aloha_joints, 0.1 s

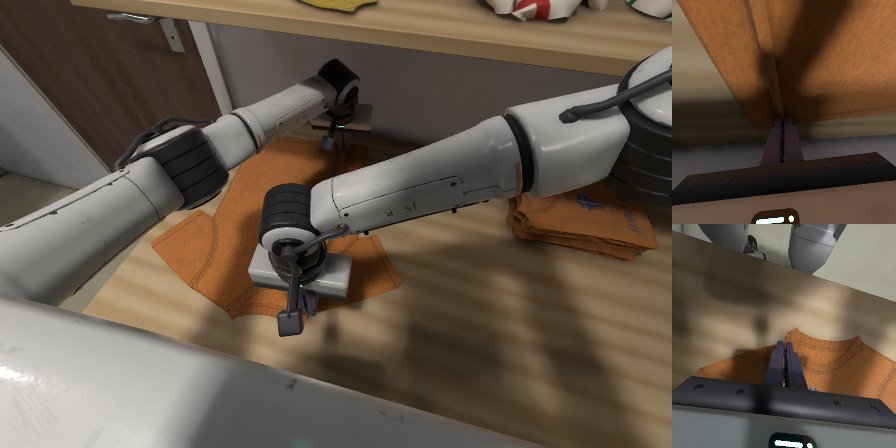R joints 95 -11 -113 96 -87 65 101, 297 107 794, 0 1 -100, -9 100 1, 4. L joints 68 7 -62 39 -139 64 -143, 736 146 798, 48 4 -88, -9 100 0, 3. Torso joints 330. Base. Head 14 54. Camera 139 18 1289, 56 14 -81, 25 -97 0
[1.189, 0.117, -1.088, 0.682, -2.426, 1.118, -2.501, 0.02, 1.667, -0.189, -1.972, 1.682, -1.525, 1.134, 1.758, 0.03, 0.330, 0.000, 0.000, 0.000, 0.250, 0.951]

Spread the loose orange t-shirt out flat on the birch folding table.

[1.184, 0.129, -1.096, 0.721, -2.442, 1.156, -2.445, 0.00, 1.687, -0.173, -1.962, 1.718, -1.510, 1.155, 1.743, 0.00, 0.330, 0.000, 0.000, 0.000, 0.248, 0.950]
